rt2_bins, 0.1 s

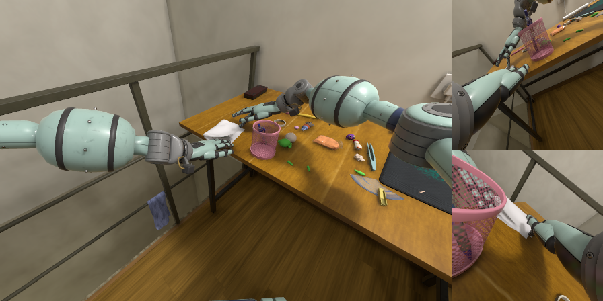R 726 -145 739, 8 16 -98, 48 86 18, 12, tips 55 104 74, 22 109 123, 4 153 102, -18 145 97. L 554 18 707, 12 -22 -97, -76 61 -23, 30, tips 55 -104 74, 27 -143 97, 5 -154 101, -18 -145 97. Camera 131 -4 1120, 78 -3 -63, -4 -100 0

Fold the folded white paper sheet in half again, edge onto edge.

0 128 128 128 128 128 128 226 128 128 128 128 126 128 128 128 128 128 128 128 129 127 131 128 128 129 176 128 128 128 128 128 128 128 128 128 128 128 128
